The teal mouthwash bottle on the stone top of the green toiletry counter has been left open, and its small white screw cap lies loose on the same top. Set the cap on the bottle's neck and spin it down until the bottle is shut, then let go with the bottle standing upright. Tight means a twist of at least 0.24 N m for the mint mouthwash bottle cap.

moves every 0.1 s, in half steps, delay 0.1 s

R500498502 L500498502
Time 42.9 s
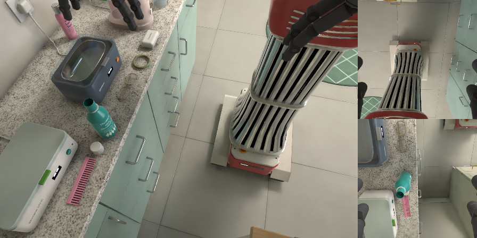C560 R457571359500600499596499474126t518426647i518574647m482574647r482426647e481518438 L560565321501600501403501526126t518574647i518426647m482426647r482574647e634538328

R500502502 L500502502
R500512502e506504497 L500512502e500514498
R500524500e511512495 L500524500e501528496
R502536500e511524495 L502536500e501540494
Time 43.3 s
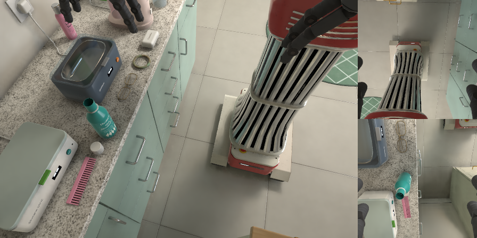C560 R457575359500600499596499474126t518426647i518574647m482574647r482426647e482519437 L560569321501600501403501526126t518574647i518426647m482426647r482574647e634541327

R502546500e508532497 L500546500e501546490
R500554502e505538497 L500554500e502552488
R500548500500500500500e505538497 L500548500e501550490
R500544500e503538496 L502544500e501548490
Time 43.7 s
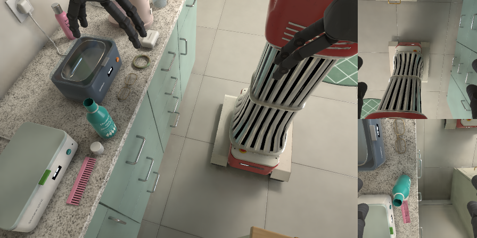C560 R457585359500600499596499474126t518426647i518574647m482574647r482426647e483526437 L560579320501600501403501526126t518574647i518426647m482426647r482574647e635551325

R502540500e503538496 L502540502e499544492
R502538502e502538498 L502540502e499544492
R500540502e504538499 L500540502e499544492
R500544502e503540496 L500544502502500500500e499548490
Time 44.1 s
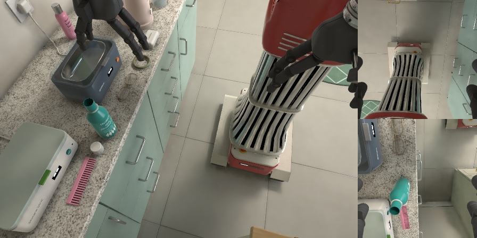C560 R457595359500600499596499474126t518426647i518574647m482574647r482426647e484534436 L560589320501600501404501526126t518574647i518426647m482426647r482574647e635560323

R500542500e503540496 L500542500e499546490
R502540502e502540498 L502540500e499546490
R502538502e504540499 L502538502e499544490
R501540504e504540499 L501540504e499546490
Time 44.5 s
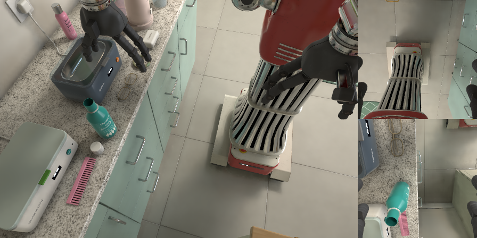C560 R457603359500600499596499474126t518426647i518574647m482574647r482426647e485543436 L560597320501600502403500526126t518574647i518426647m482426647r482574647e635570321

R499540504e504538499 L499540504e497546490
R499534504e506536499 L501534504498500500500e497542490
R502520502e508528499 L501520504e497532494
Re508512499
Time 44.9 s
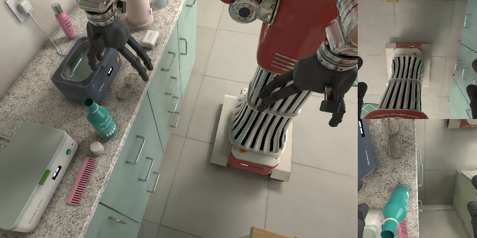C560 R457611359500600499596499474126t518426647i518574647m482574647r482426647e486550436 L560605321501600501403501526126t518574647i518426647m482426647r482574647e634578319

hold
hold
R500500502
R500500502
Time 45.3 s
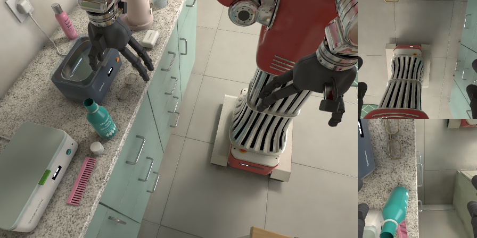C560 R457611359500600499596499474126t518426647i518574647m482574647r482426647e487550436 L560605321501600501403501526126t518574647i518426647m482426647r482574647e634579319

Rt500501500i500499500m500499500r500501500
R503496496500486500500t500504500i500496500m500496500r500504500e484518502
R504496488500470500500t500508500i500492500m500492500r500508500e474528498
R502498484500462500500t500510500i500490500m500490500r500510500e477524491 L500498502
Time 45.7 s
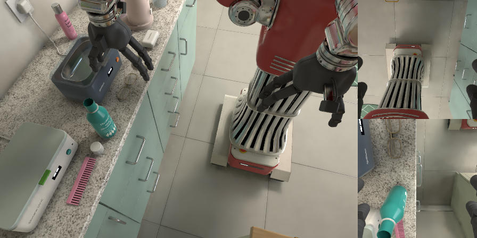C560 R457611358500600499599499484123t518430647i518569647m482569647r482431647e484553436 L560605321501600501403501526126t518574647i518426647m482426647r482574647e634579319

R502498482500462500500t500510500i500490500m500490500r500510500
R505496480500462500500t500508500i500490500m500490500r500510500
R505496478500460500500t500506500i500489500m500489500r500511500
R503498476500462498500t500505500i500489500m500489500r500511500
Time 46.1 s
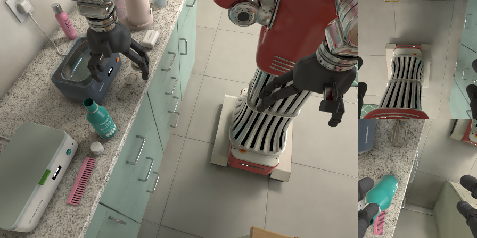C560 R458610354501600499599499512098t518442647i518556647m482556647r482444647e482555432 L560605321501600501403501526126t518574647i518426647m482426647r482574647e634579319

R504498474500462498500t500506500i500489500m500489500r500511500
R504496472500462500500t500507500i500489500m500489500r500511500
R502496472500460500500t500508500i500489500m500489500r500511500
R502498470500460500500t500508500i500489500m500489500r500511500
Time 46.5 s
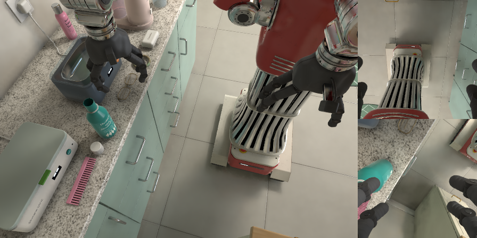C560 R458610347502600501590498543074t518451647i518542647m482542647r482458647e481556426 L560605321501600501403501526126t518574647i518426647m482426647r482574647e634579319

R500500470500462500500t500508500i500489500m500489500r500511500
R500500470500462500500t500509500i500495500m500495500r500505500
R500500468500460500500t500508500i500495500m500495500r500505500
R498500467500460500500t500509500i500496500m500496500r500504500
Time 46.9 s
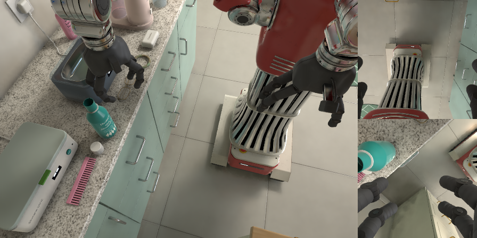C560 R458611341502600502577498564058t518460647i518535647m482535647r482465647e480557419 L560605321501600501403501526126t518574647i518426647m482426647r482574647e634579319

R496502467500462498500t500505500
R496502467500462498500t500505500
R496504467500462498500t500503499i500496499m500496499r500504499
R496504467500460500500t500507499i500490498m500490498r500510498
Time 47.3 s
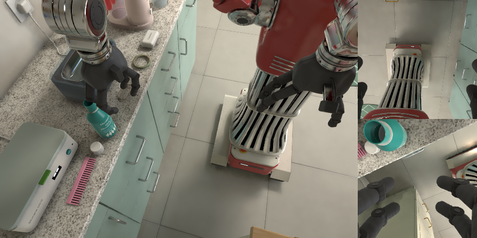C560 R458612334503600503556496583048t518467647i518531647m482531647r482469647e480559410 L560605321501600501403501526126t518574647i518426647m482426647r482574647e634579319

R494506469498462500500t500502500i500500499m500500499r500500499
R492506471498462500500i500503500m500503500r500497500
R492506471500462498500
R490508470500462498500
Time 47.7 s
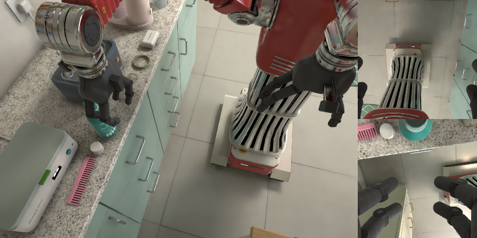C560 R456614326503600504527495596045t518469647i518530646m482530646r482470646e481561403 L560605321501600501403501526126t518574647i518426647m482426647r482574647e634579319

R490510470500460498500
R487512474500460500500
R487512476500462500500
R485512478500462498500
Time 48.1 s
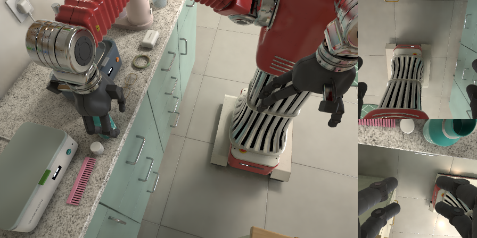C560 R453616321502600505503495600045t518469647i518531646m482531646r482469646e482565395 L560605321501600501403501526126t518574647i518426647m482426647r482574647e634579319

R485512480500462498500
R482514483498460498500
R482514485498460498500
R482516487500462498500
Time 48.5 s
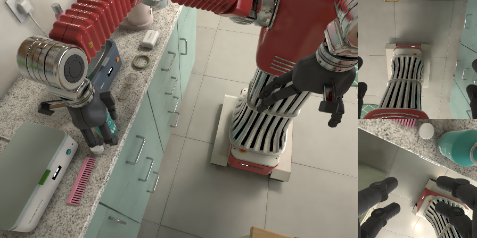C560 R449620317503600506474495596045t518469647i518531646m482531646r482469646e482569389 L560605321501600501403501526126t518574647i518426647m482426647r482574647e634579319

R482516487500462500500
R479516489500462500500
R476518495500462498500
R476518497500462498500
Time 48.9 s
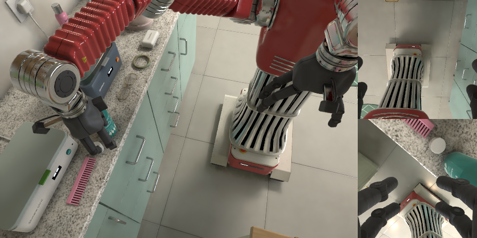C560 R444625315502600507445495584045t518469647i518531646m482531646r482469646e482574383 L560605321501600501403501526126t518574647i518426647m482426647r482574647e634579319

R476518499498462498500
R478518501498460498500
R475518503500460498500
R475518503500462498500
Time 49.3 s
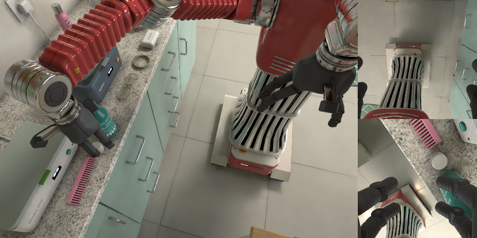C560 R440628314502600507426497567045t518469647i518531646m482531646r482469646e482578380 L560605321501600501403501526126t518574647i518426647m482426647r482574647e634579319

R477518505500462498500
R477518507500460498500
R477516509500460498500
R479516509498462498500
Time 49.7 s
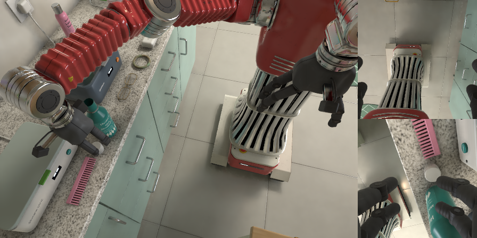C560 R434633315502600508410498544045t518469647i518531646m482531646r482469646e482583377 L560605321501600501403501526126t518574647i518426647m482426647r482574647e634579319

R479514509498462498500
R480514511500474498500
R483512510
R489508507500498500500
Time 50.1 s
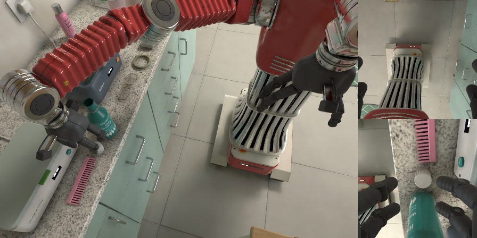C560 R430636317502600509404499526045t518469647i518531646m482531646r482469646e481587376 L560605321501600501403501526126t518574647i518426647m482426647r482574647e634579319

hold
hold
hold
hold
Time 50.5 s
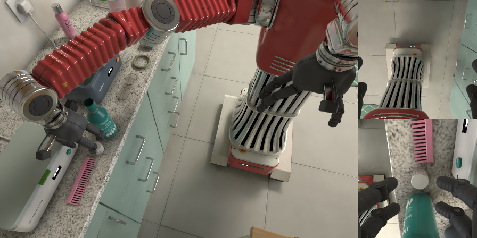C560 R430637317502600508403499526045t518469647i518531646m482531646r482469646e481587376 L560605321501600501403501526126t518574647i518426647m482426647r482574647e634579319

hold
hold
R501494504
hold
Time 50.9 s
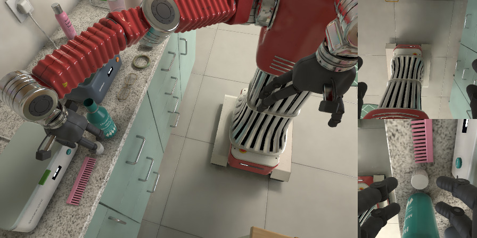C560 R430637317502600508403499526045t518469647i518531646m482531646r482469646e481587376 L560605321501600501403501526126t518574647i518426647m482426647r482574647e634579319

hold
hold
Rt500501499
R500500502t500505499i500496500m500496500r500504500
R502504502t500505500
